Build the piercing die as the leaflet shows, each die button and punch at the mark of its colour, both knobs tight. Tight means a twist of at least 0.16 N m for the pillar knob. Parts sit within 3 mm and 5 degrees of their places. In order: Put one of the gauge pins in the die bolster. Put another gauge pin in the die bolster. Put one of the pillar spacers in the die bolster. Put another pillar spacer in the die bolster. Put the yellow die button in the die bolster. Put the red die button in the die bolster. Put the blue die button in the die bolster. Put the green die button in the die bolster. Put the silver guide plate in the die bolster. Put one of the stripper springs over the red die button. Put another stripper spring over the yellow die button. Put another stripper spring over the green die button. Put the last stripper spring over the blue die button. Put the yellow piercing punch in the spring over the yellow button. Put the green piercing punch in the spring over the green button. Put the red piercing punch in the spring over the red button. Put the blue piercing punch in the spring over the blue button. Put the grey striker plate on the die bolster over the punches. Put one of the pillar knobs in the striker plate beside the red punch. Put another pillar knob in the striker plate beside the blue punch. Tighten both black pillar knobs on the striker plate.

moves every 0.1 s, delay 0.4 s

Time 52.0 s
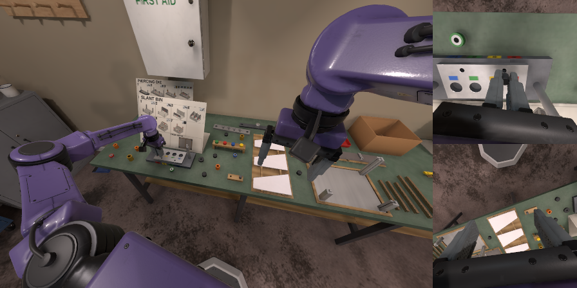C546 R539569297500600500408500539094e576507223 L423658379500600501407499537012e391576306 E523546

L500507500
hold
hold
hold
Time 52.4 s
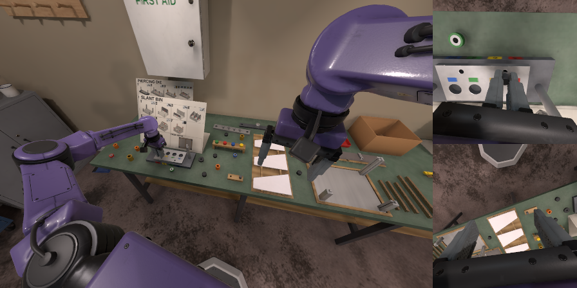C546 R539569297500600500408500539094e576507222 L423660379500600500407500537012e392576307 E523546

L500504500
L500506500e501504500
L500508500e501504500
L501509500e502504501
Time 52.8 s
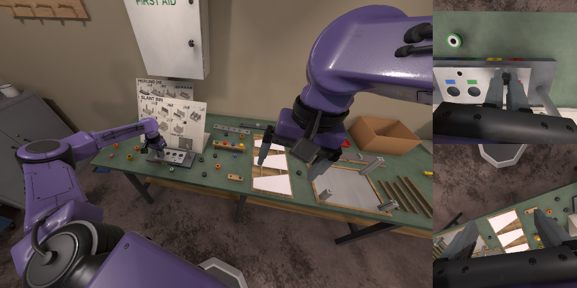C546 R539569297500600500408500539094e576507223 L423661379500600500407500537012e392576308 E523546

L501510500e502503500
L501511500
hold
L501508500500499499500
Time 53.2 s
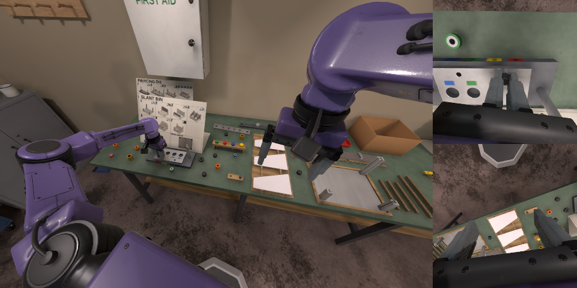C546 R539569297500600500408500539094e576507223 L423661379499600500407499537012e392577308 E523546

L501506500
L501504500
L501502501
L501500501
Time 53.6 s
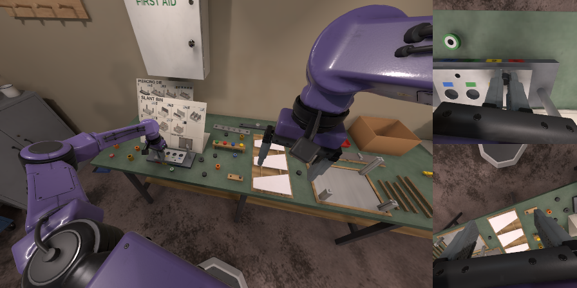C546 R539569297500600500408500539094e576507223 L423663380499600500407499537012e392578309 E523546

hold
L501499501
hold
hold
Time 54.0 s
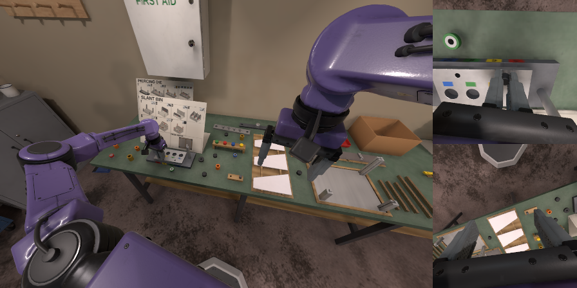C546 R539569297500600500408500539094e576507223 L423663379500600500407500537012e392578308 E523546

L501499501500500500514
L501499501500500500510
hold
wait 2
L500496499
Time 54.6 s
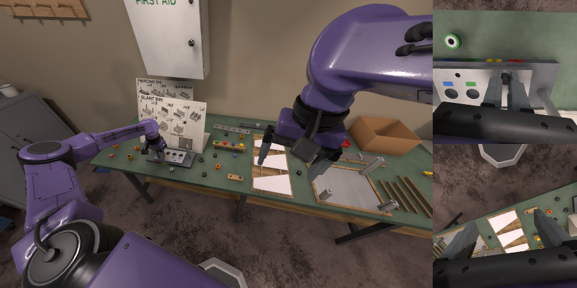C546 R539569297500600500408500539094e577507223 L423663379500600500407500537026e392577307 E523546

L500490499
L501480499
L503472499
L514472496500501500500
L526477493500501500503
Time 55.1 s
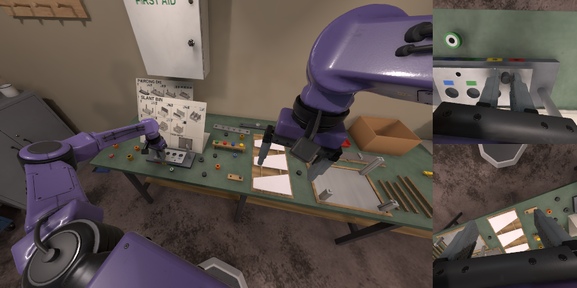C546 R539569297500600500408500539094e576507222 L423662379500600500407500537022e392577307 E523546

L543488488500502500500
L555497485500503500505
L562502483
L564504482500503500503e519498519
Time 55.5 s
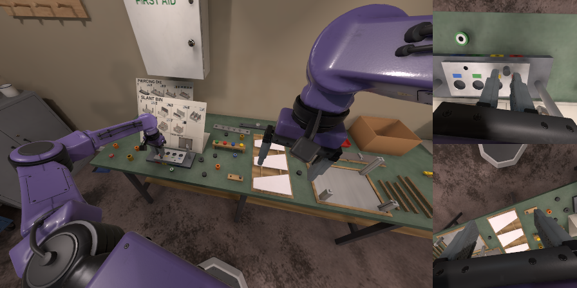C546 R539569297500600500408500539094e576507223 L424654378500600500407500537022e391576306 E523546

L564504483500503500500e523498521
L564505483500503500500e526498522
L565504484500503499500e531497524
L565504483499503499500e534499524
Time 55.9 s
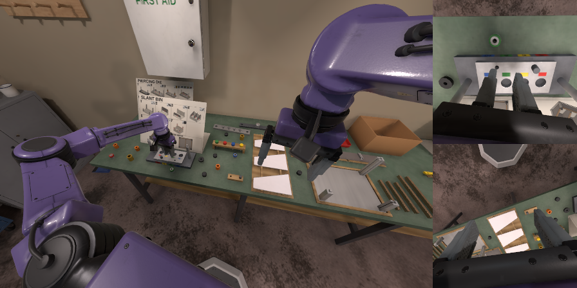C546 R539569297500600500408500539094e576507223 L441652374500600500408500539029e394574309 E523546

L565504482499503499500
L564505481500503500505
L563505481500503500500
L563504482500503499497e543500518
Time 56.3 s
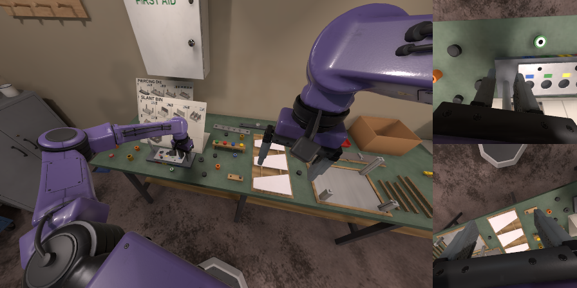C546 R539569297500600500408500539094e576507223 L463653368499600500409499542032e402573316 E523546

L563504483500503499500e546501516
L564505483500503499500e549504514
L565505482500503500500e554505512
L565504482500503500500e554505508
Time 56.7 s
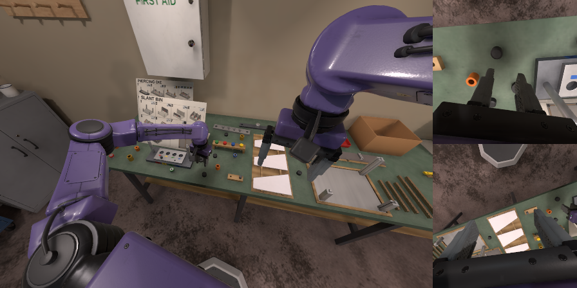C546 R539570297500600500408500539094e576507223 L485655362499600500411499546037e416572324 E523546

L564503483501503499500e555506505
L559503484501503499500e551505501
L547502488e541505499
L533502492500502499500
